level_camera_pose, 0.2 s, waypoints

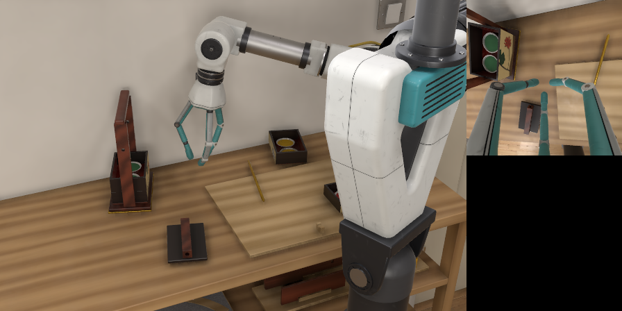R -93 760 1318, -16 99 3, 96 16 -24, 25, tips 0 -19 200, 16 10 199, -16 9 200. Base. Camera 878, -1 50 87, 100 1 0
R477690580484599503596516476025t500500500i500500500m500500500 B500500500

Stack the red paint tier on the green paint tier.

R489691578485599504592515464025
